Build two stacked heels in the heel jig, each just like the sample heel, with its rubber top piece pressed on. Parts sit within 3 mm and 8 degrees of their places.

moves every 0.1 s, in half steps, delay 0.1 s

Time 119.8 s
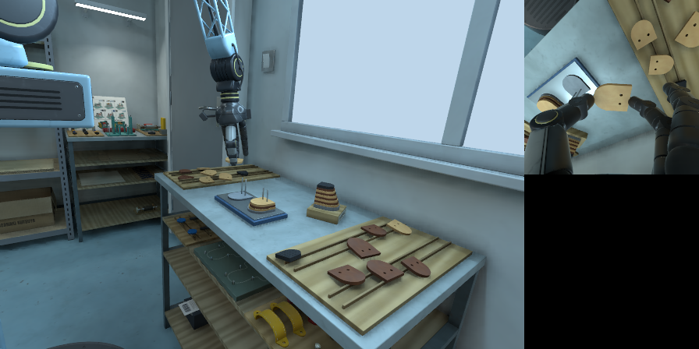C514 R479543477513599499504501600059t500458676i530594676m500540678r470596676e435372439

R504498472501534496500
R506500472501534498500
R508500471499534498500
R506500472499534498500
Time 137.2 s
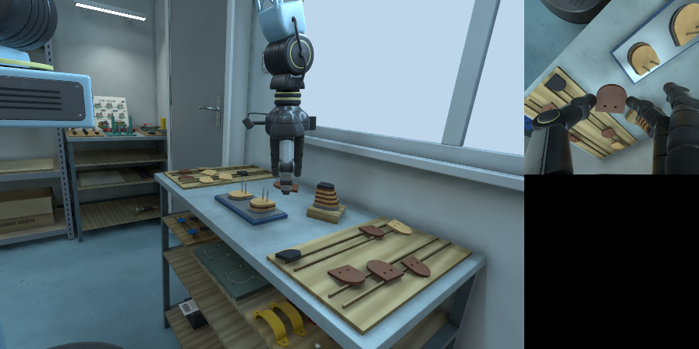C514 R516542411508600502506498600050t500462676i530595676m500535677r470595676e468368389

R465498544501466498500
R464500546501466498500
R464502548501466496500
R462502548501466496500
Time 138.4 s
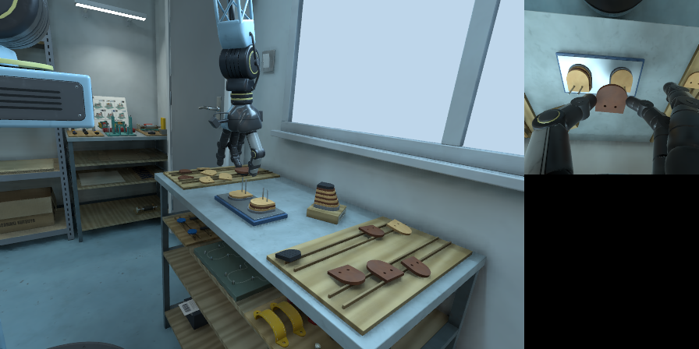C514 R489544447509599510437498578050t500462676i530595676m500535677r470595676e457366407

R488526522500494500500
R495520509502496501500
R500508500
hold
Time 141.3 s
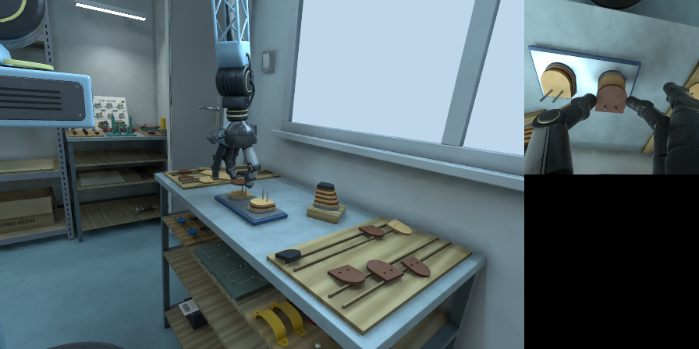C514 R487554452509599511433497575050t500462676i530595676m500535677r470595676e460374420

R500506500
R499508502
R499510502
R500510500
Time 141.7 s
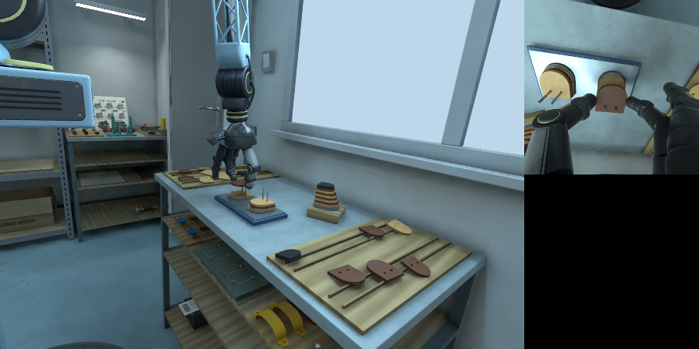C514 R487555452509599512433497574050t500462676i530595676m500535677r470595676e461375421

R501510498
R501510498
R500512500
R500512500
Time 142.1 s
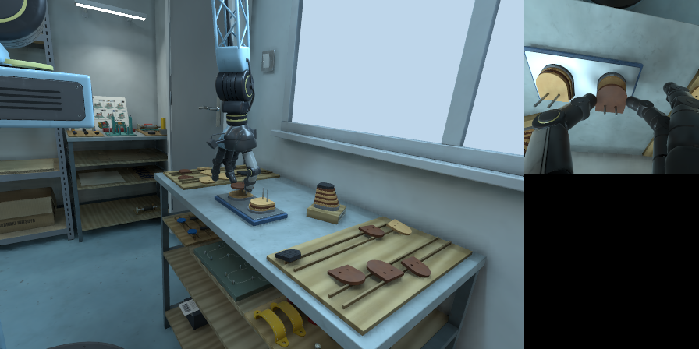C514 R487557452509599511433497575050t500462676i530595676m500535677r470595676e461377423

R498510499
R498508499
R498508499
R500510500
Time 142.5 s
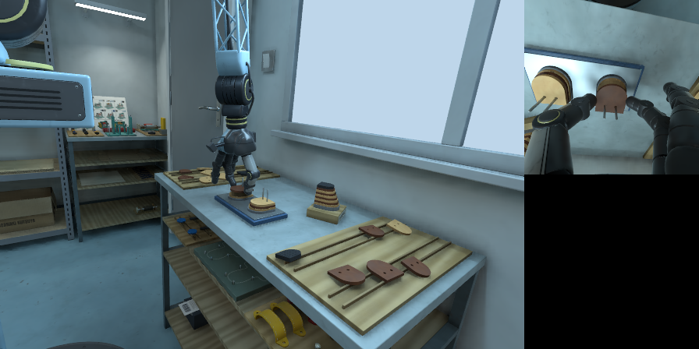C514 R486560452509599511433497574050t500462676i530595676m500535677r470595676e462379425

R500510500
R500508500
R502506499
R502504499
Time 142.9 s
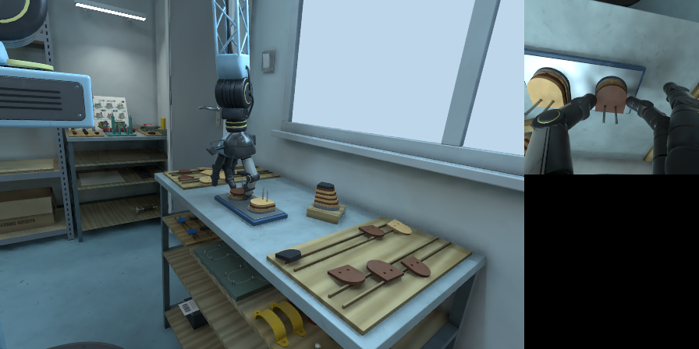C514 R486562452509599511433497575050t500462676i530595676m500535677r470595676e462380427

R501504498
R500504500
hold
R500500500
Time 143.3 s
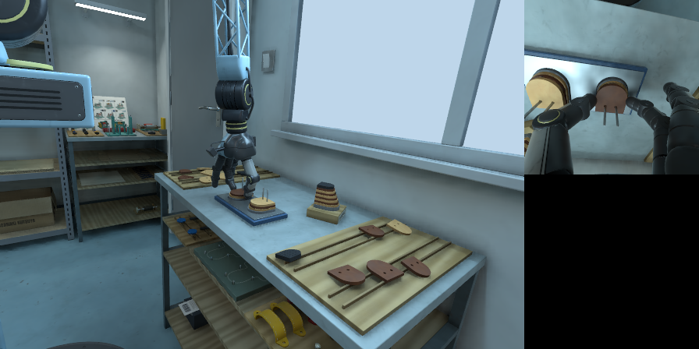C514 R487563452509599512433497575050t500462676i530595676m500535677r470595676e463381428

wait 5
Rt500504499m500494499
Rt500501500m500498500
Rt500499500m500501500
hold
Rt500499500m500501500
Rt500499500m500501500
Rt500496500m500504500
Rt500494500i500512494m500506500r500512494
Ri500517491m500505500r500517491
Rt500497500i500517490r500517490
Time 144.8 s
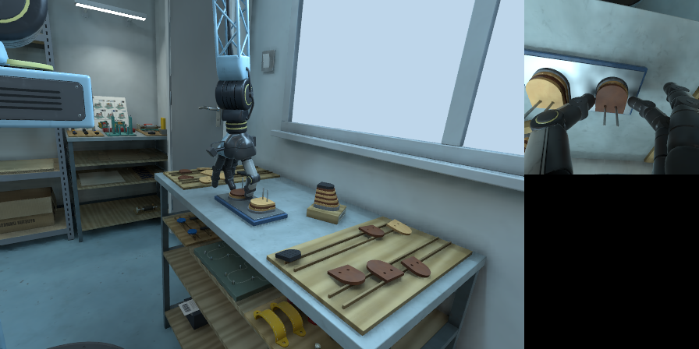C514 R487563452509599511433498574059t500458676i530597675m500540678r470597675e463381428

Ri500514490r500516489
Ri500511491r500514489
Ri500511491r500511492
Rr500506495
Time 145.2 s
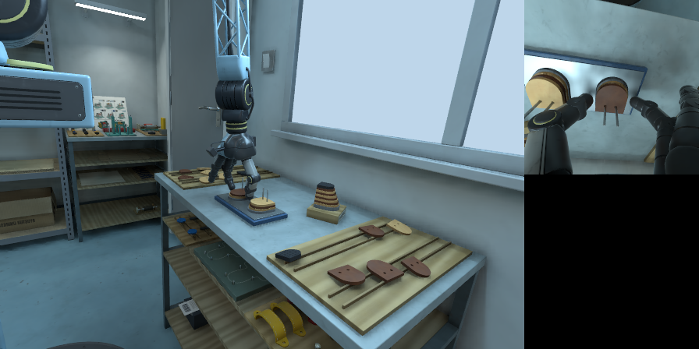C514 R487563452509599511433498574064t500456676i530617663m500542678r470618662e463381428

hold
R500496500t500497500m500503500r500501499
R500490500t500496500
R500478500500502500500
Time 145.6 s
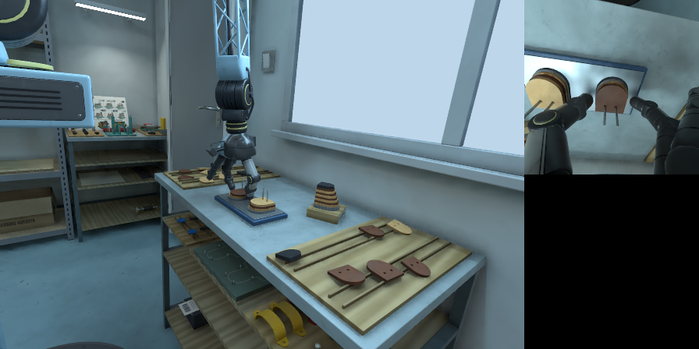C514 R487562452509599511433498574065t500455676i530624658m500543678r470624658e463381428

R500460500
R499446504500504500500
R492446512498510501500
R487456525498516501500
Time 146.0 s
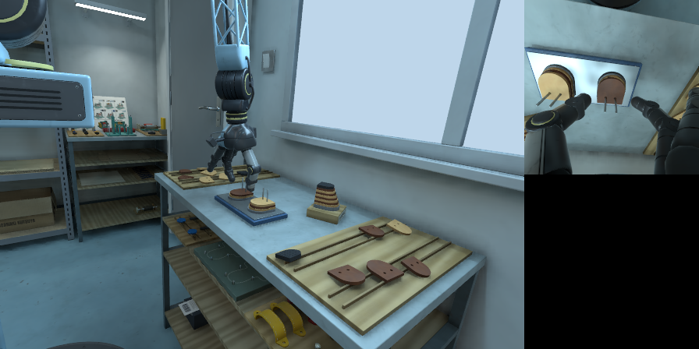C514 R486554452510599511435498576070t500452676i530624657m500545678r470624657e459374421

R479472538499524502500
R475482545499530502500
R474488549497532503500
R474490551497534503500
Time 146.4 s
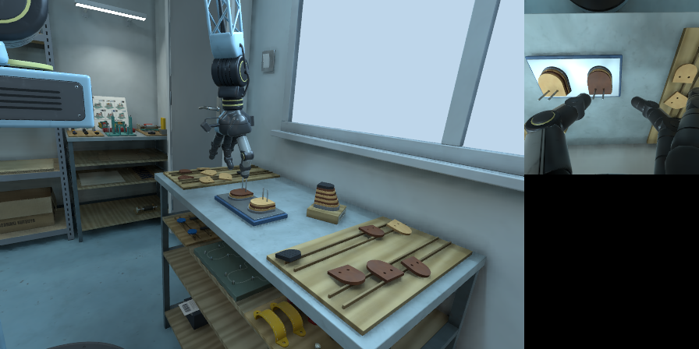C514 R482547459510599509449498586070t500452676i530624657m500545678r470624657e451370423

R474490551499534502500
R470490550499534502500
R470492548499532504500
R472494548499532504500
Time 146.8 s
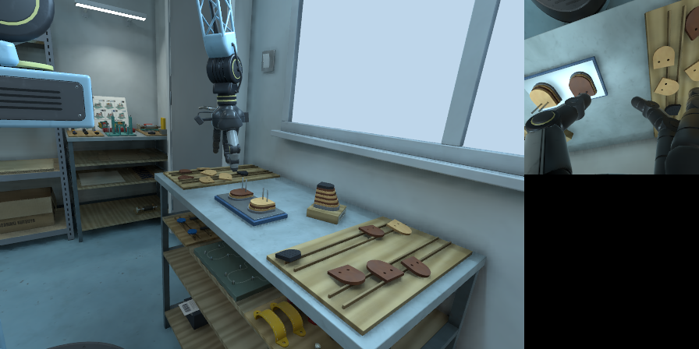C514 R476545470510599505473498596070t500452676i530624657m500545678r470624657e442370431

R476496549499532502500
R477500547499532502500
R477502547499534502500
R479502546501534504500
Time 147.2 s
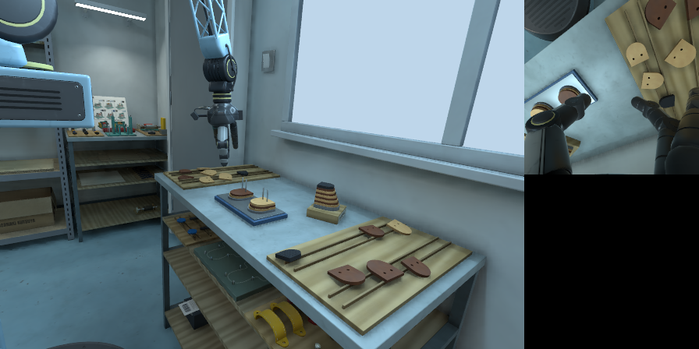C514 R470544481508600502498498600070t500452676i530624657m500545678r470624657e435371438

R477500546501532504500
R480500544501532502500
R478500544499532502500
R476500543499532502500
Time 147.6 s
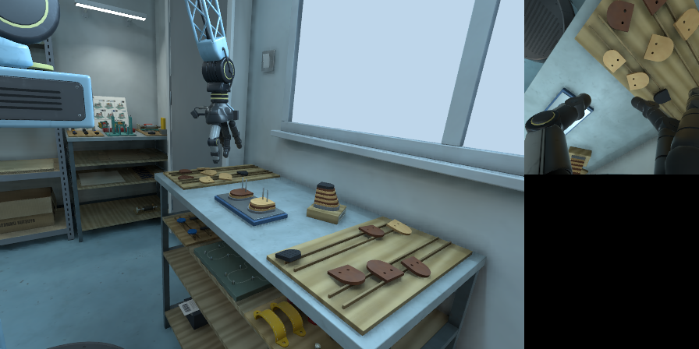C514 R466545491506600500524498597070t500452676i530624657m500545678r470624657e430374445

R478500544501534502500
R478502544501534502500
R480502544501532502500
R477502546501532502500
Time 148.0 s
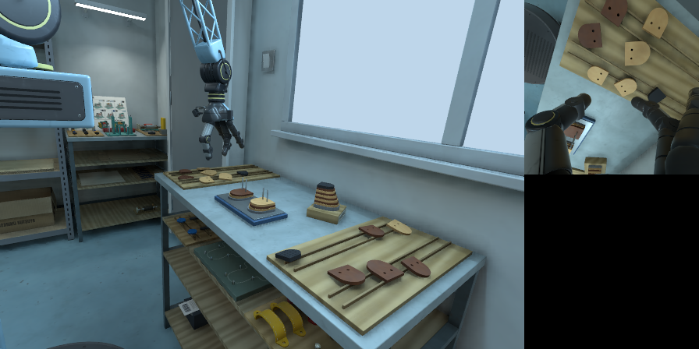C514 R460545500504600499548499588070t500452676i530624657m500545678r470624657e424377451

R475504545501532502500
R477510546501532502500
R477514547503532503500
R477518547503532503500
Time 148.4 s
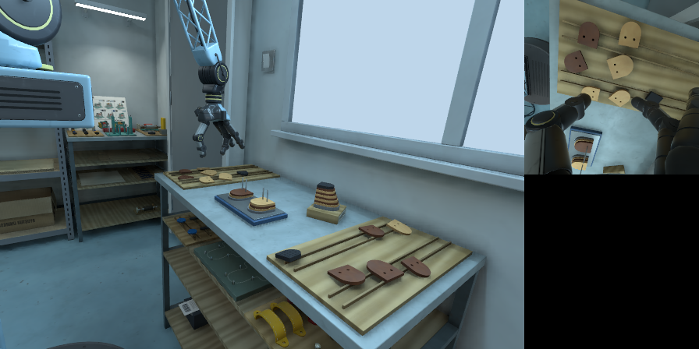C514 R455546511502600499569500573070t500452676i530624657m500545678r470624657e419381457

R478526542502528501500
R481538532502522501500
R488548520502512501500
R495550511502506501500e503536528
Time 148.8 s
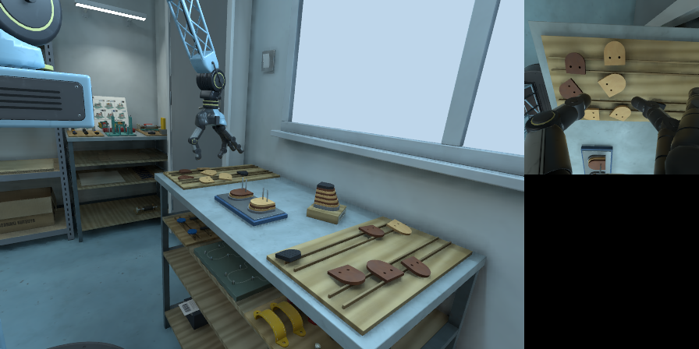C514 R450552520501600499583500556070t500452676i530624657m500545678r470624657e415388464

R499538504e503526519
R498522501e506514510
R500510500e505506504
Re502502501
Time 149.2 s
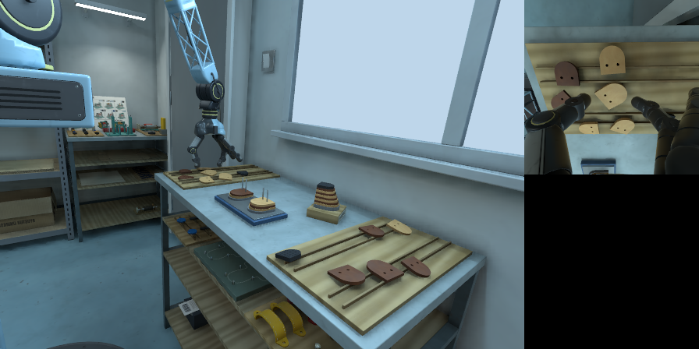C514 R449560521500600500584500554070t500452676i530624657m500545678r470624657e415394469

hold
hold
R501498498
hold
hold
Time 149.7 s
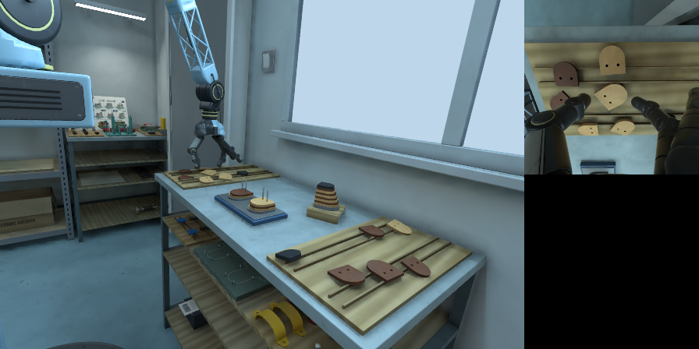C514 R450561521500600500584500554070t500452676i530624657m500545678r470624657e416394469

R501498498
hold
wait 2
R500506500500498500500
R500510500500496500500
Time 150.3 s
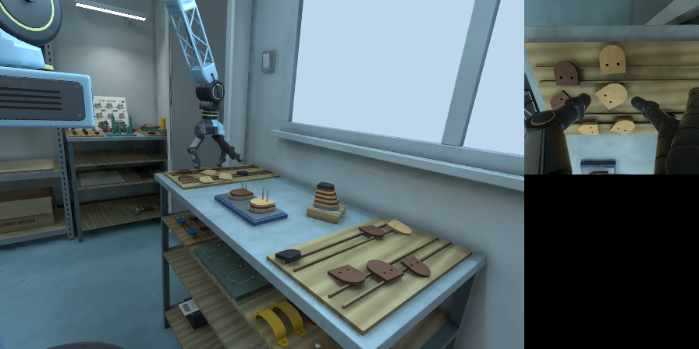C514 R450561521500600500584500554070t500452676i530624657m500545678r470624657e416394468

R500512500500496500500
R502512501500496500500
R500514500500494500500
R498512499
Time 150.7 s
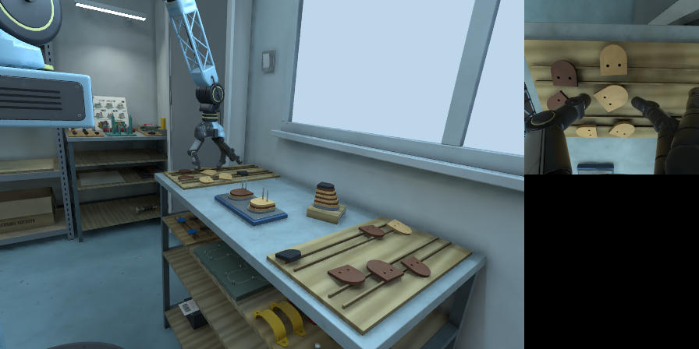C514 R450563521500600500582500557070t500452676i530624657m500545678r470624657e417396469

R496506499502498501500
R498502499
hold
hold
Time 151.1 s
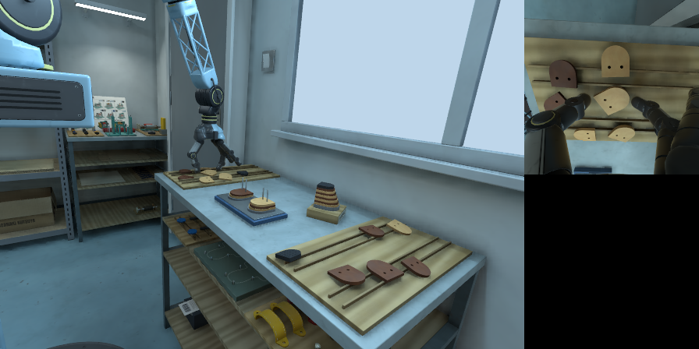C514 R449565521500600501581499559070t500452676i530624657m500545678r470624657e418397470

hold
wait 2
R500504500
R498508499
R498508499
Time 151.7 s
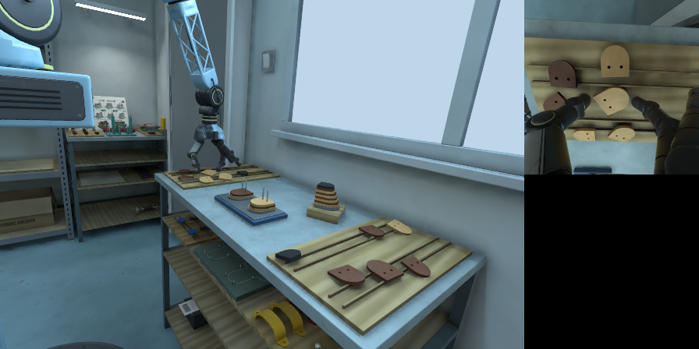C514 R449565521500600501581499558070t500452676i530624657m500545678r470624657e418397470

R500506500
R500506500
R500506500
R500500500
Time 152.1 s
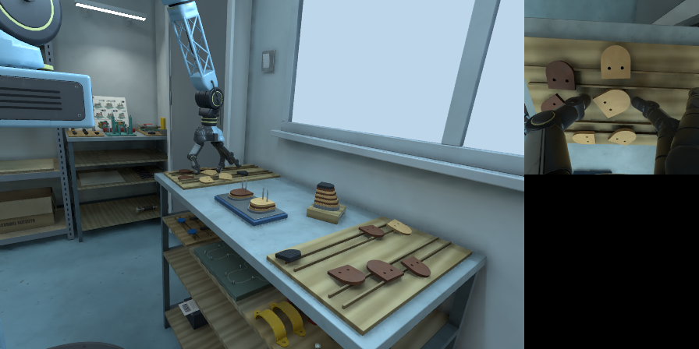C514 R449567521500600501581499558070t500452676i530624657m500545678r470624657e418398471

Rm500501501
hold
Rm500502501
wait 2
Rt500501500m500499500
Rt500505500m500495500
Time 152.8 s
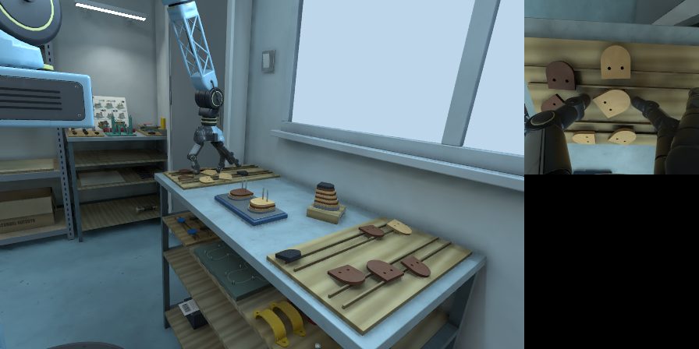C514 R449567521500600501581499558070t500452676i530624657m500545678r470624657e418398471

hold
Rt500505500m500495500
Rt500501500m500499500
Rt500503499i500499501m500495499r500498501
Rt500506499i500493506m500490498r500493506
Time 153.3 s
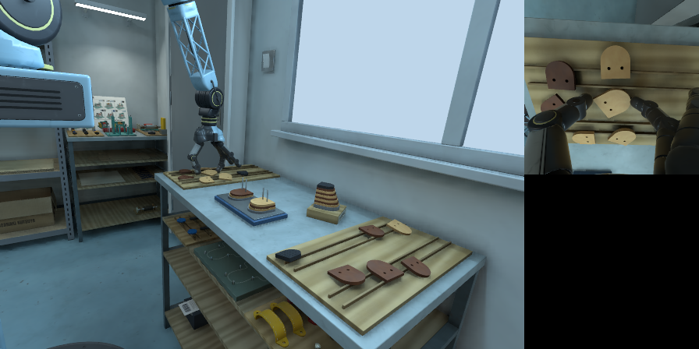C514 R449567521500600501581499558065t500455676i530624657m500543678r470624657e418398471

Rr500493506
Ri500492506m500490499r500492506
Ri500492506r500492506
Ri500492506r500492506
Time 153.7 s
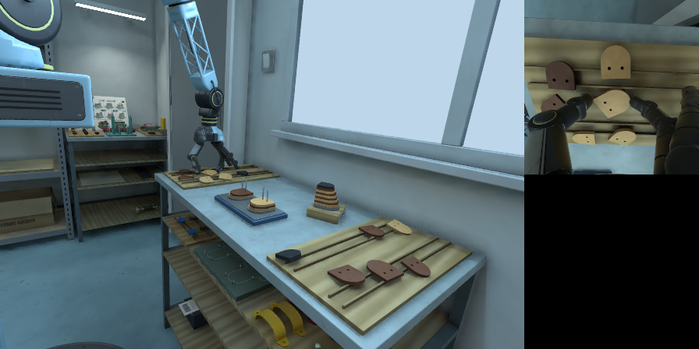C514 R449567521500600501581499558063t500456675i530616664m500542678r470616664e418398471

Rt500506499i500492505r500492505
R500502500i500492505r500492505
Ri500492505r500492505
Ri500492505r500492505
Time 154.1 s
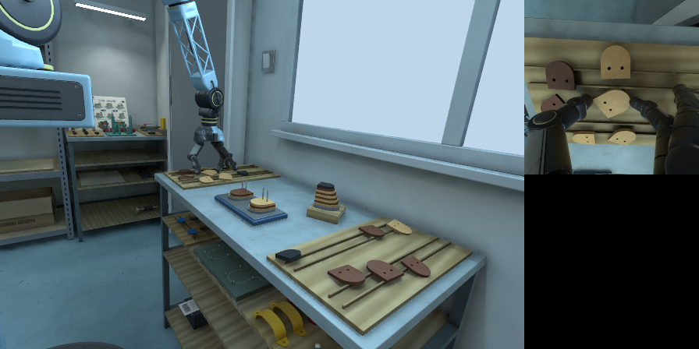C514 R449567521500600501581499558063t500456675i530606670m500542678r470606670e418398471

Ri500493504r500492504
hold
R500500500r500496502
R499494502i500498501r500497501
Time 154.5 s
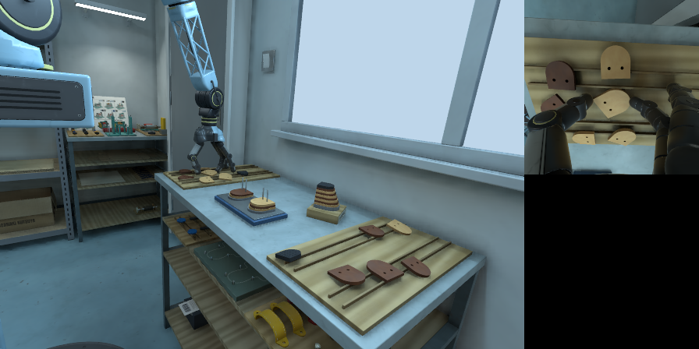C514 R449567521500600501581499558063t500456675i530600675m500542678r470597675e418398471

R499488502
R500484500
R498486499
R498486499
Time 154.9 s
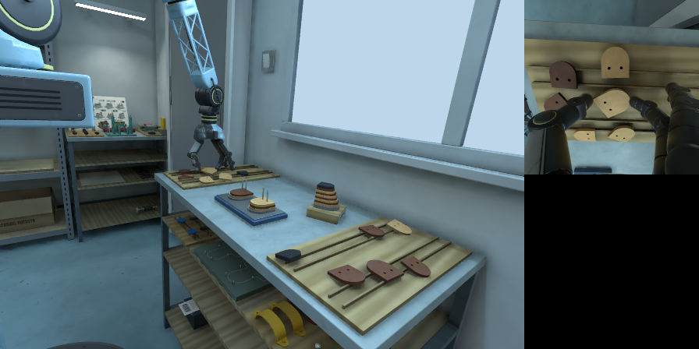C514 R449564522500600501581499558063t500456675i530598675m500542678r470595676e417397470

R500490500
R501494498
hold
hold
R501494496498496499500
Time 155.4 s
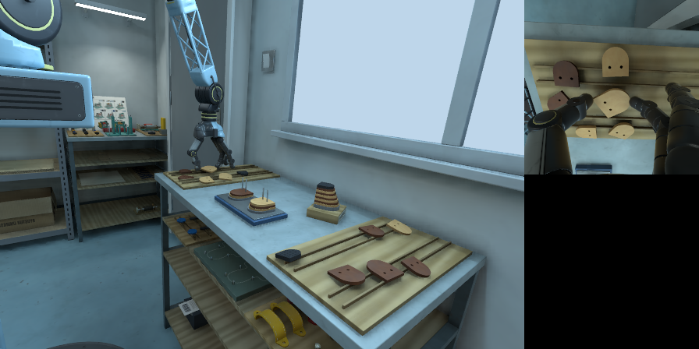C514 R449563521500600501581499558063t500456675i530598675m500542678r470595676e417395469

R505488491498490499500
R511478484500484500500
R517470478500478500500
R518464472498472499500
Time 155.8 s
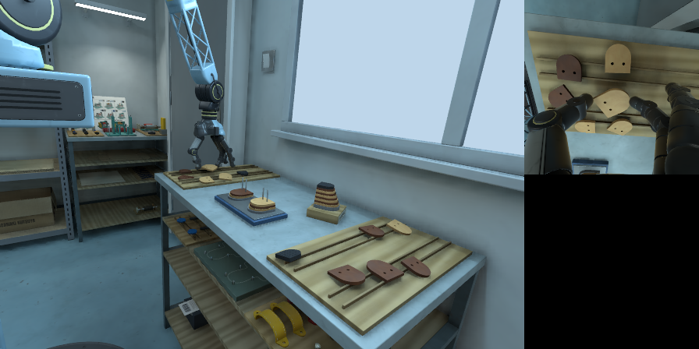C514 R450560520500600500577499564063t500456675i530598675m500542678r470595676e418393467

R517462467498466499500
R517468467498466499500
R516476471499466498500
R514484471499466498500
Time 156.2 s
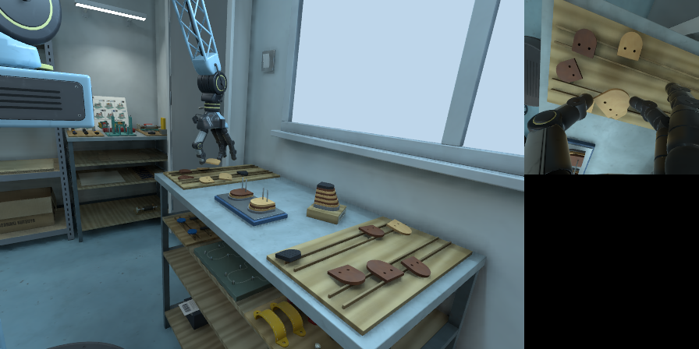C514 R454552513501600500559499580063t500456675i530598675m500542678r470595676e422385460

R512488472498466499500
R514490471498466499500
R516490473501466498500
R514488473501466498500
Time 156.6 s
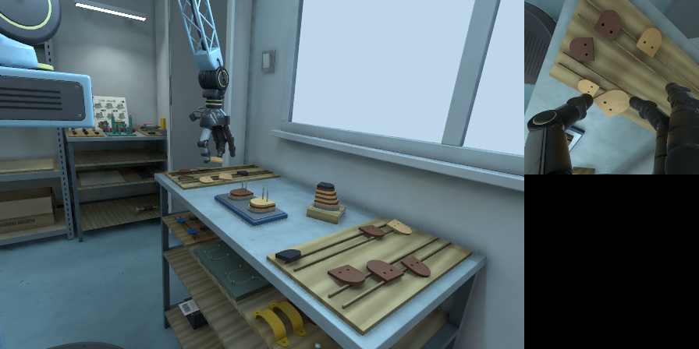C514 R457549507502600500536499593063t500456675i530598675m500542678r470595676e426381455

R514488471499468498500
R512490470498468499500
R512492470500466500500
R516492471501466498500
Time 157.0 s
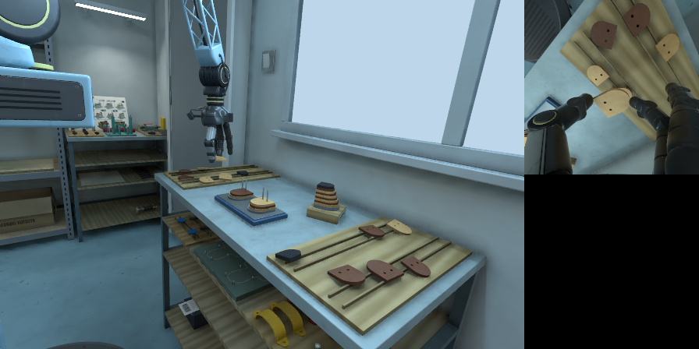C514 R460547501504600500511499599063t500456675i530598675m500542678r470595676e430378449

R516492471501466498500
R516490471501466498500
R514492471498466499500
R514492473498466499500
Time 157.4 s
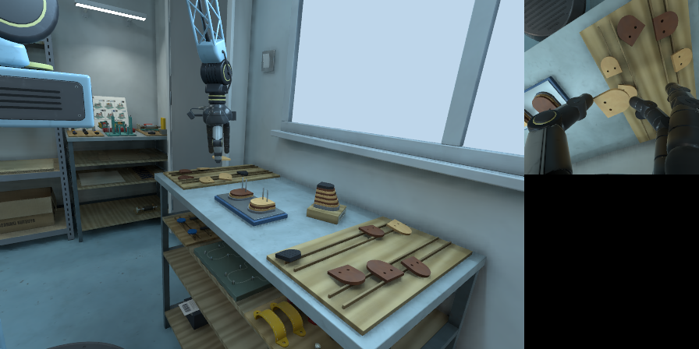C514 R463545494505600502484499599063t500456675i530598675m500542678r470595676e435375443

R514494473501466498500
R514494471502468499500
R514494471502468499500
R516498471500466500500
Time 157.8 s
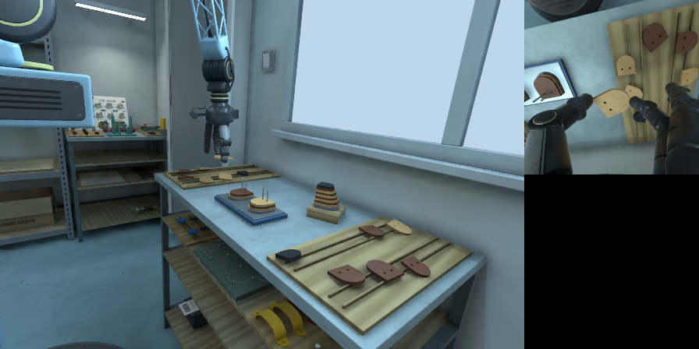C514 R466544488505600504459499591063t500456675i530598675m500542678r470595676e440372437

R516498471500466500500
R517500467502466499500
R515498467502466499500
R515498467500466500500
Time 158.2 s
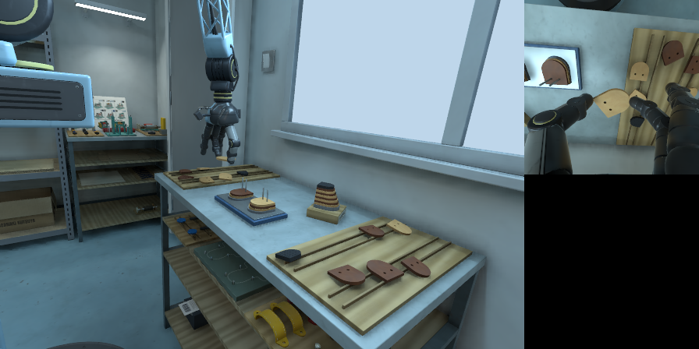C514 R470544482505600506437498577063t500456675i530598675m500542678r470595676e446371430

R518498466500466500500
R517498467502466499500
R514498471502466499500
R514498471502468501500
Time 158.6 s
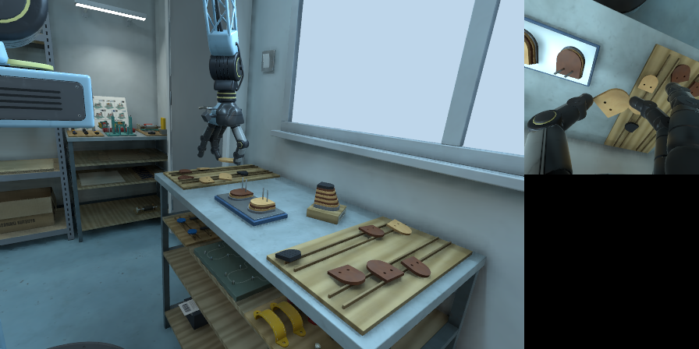C514 R474543475504600508418498558063t500456675i530598675m500542678r470595676e453370422

R519498470502468501500
R520500466502466499500
R520500464501466498500
R526502457500466500500
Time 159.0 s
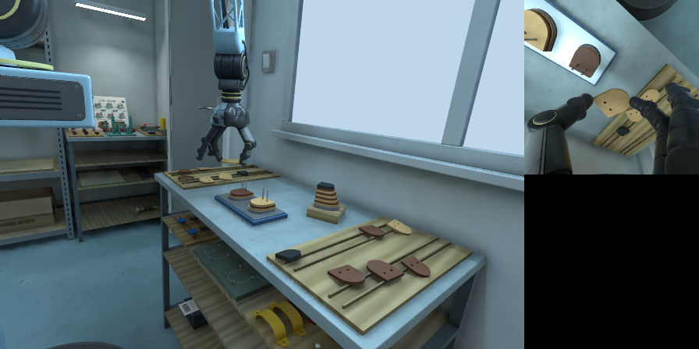C514 R477543468502599510406498535063t500456675i530598675m500542678r470595676e460370413

R535502449502466501500
R539504442502468501500
R536506444502470501500
R528518458502476501500
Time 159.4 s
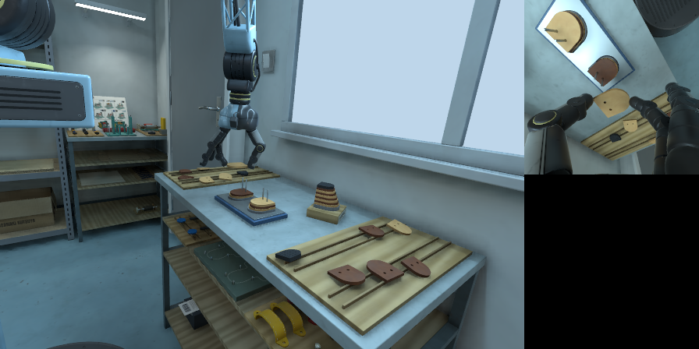C514 R484543457500599511400499509063t500456675i530598675m500542678r470595676e469372399

R518526472502484501500
R510524488500492500500
R505516495500496500500
R503508497
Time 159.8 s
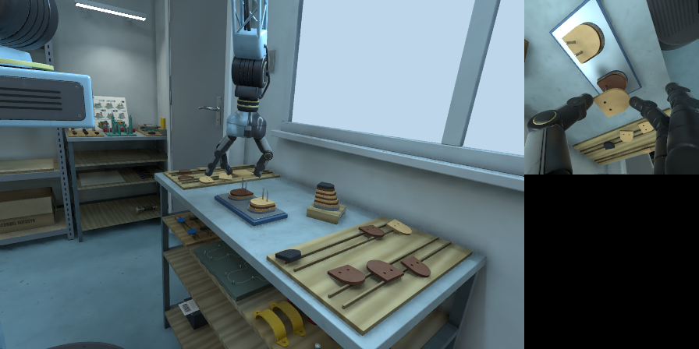C514 R489548451498599512400498496063t500456675i530598675m500542678r470595676e476376392

hold
hold
hold
R500502500
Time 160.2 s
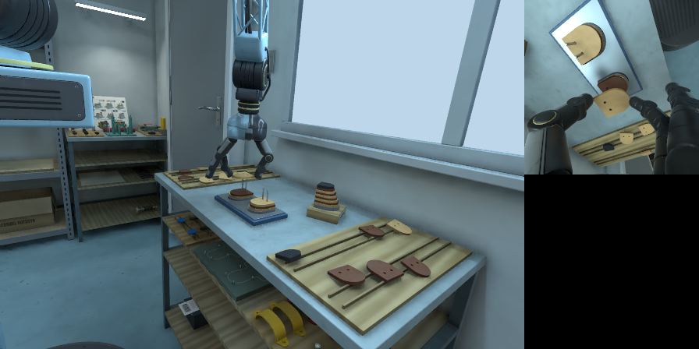C514 R489549450498599512400498495063t500456675i530598675m500542678r470595676e477377392

R498502499
R498504501
R498504501
R498504499
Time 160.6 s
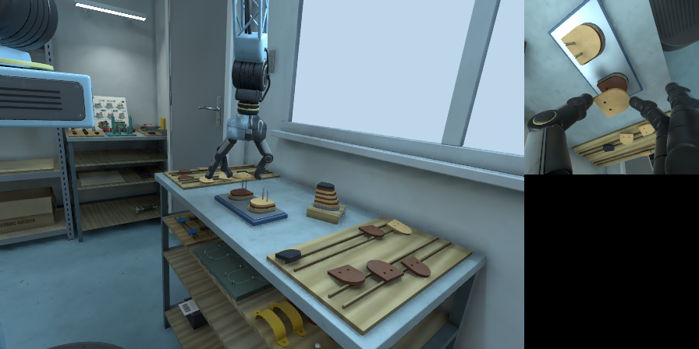C514 R489549450498599512400498495063t500456675i530598675m500542678r470595676e477377393

R498506499
R498506499
hold
hold
